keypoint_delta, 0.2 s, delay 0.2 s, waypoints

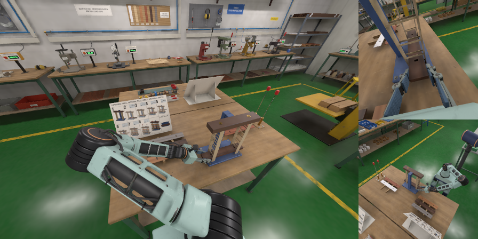R 166 670 446, 77 58 27, 33 0 -94, 49. Base. Head -20 39. Camera 717, 0 63 78, 100 0 0

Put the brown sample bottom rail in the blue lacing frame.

R503502502497499510505498489 B500500500 E501500
